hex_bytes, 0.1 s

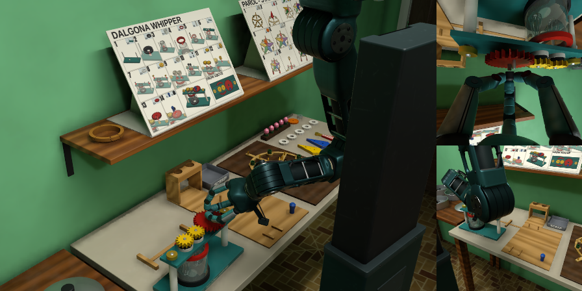R -22 714 1028, -76 58 29, -58 -40 -71, 7, tips 0 -14 152, 14 8 151, -5 3 151. Base. Camera 1698, 0 45 89, 100 0 0

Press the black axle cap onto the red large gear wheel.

800800800800800800FFF800800800800800800800800800800800800
